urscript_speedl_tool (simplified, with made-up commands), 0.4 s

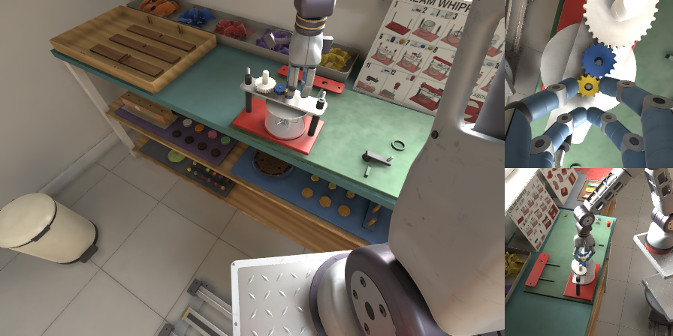R 116 380 495, 0 100 0, 9 0 100, 18, tips 19 -17 146, 18 17 146, -18 3 147, -18 -8 147. Head -5 56. Camera 534, 0 83 55, 100 0 0

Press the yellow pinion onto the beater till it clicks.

speedl(in_tool([0.000, 0.000, -0.033, 0.00, 0.00, 0.00]), a=5)
rq_move(209)
set_thumb([0.000, -0.008, 0.001])
set_index([0.000, 0.011, -0.003])
set_middle([0.000, 0.011, -0.002])
set_ring([0.000, -0.011, -0.002])
set_head([0.00, 0.00])
